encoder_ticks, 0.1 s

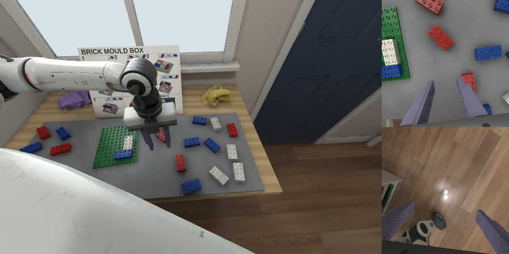R joints 88 108 -90 120 -91 87 -123, 271 -500 121, 0 0 -100, -71 -71 0, 128. L joints 83 59 -88 128 -96 89 102, 350 228 101, 0 1 -100, 55 -84 -1, 45. Torso joints 347. Base. Head 22 51. Camera 141 29 530, 58 24 -78, 38 -93 0
3046,3276,1019,3414,1014,3041,649,128,2987,2724,1044,3509,954,3063,3209,45,347,0,0,2048,2299,2629

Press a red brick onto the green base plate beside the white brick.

3046,3277,1018,3413,1015,3040,648,128,2979,2620,1048,3494,946,3071,3297,45,347,0,0,2048,2298,2628
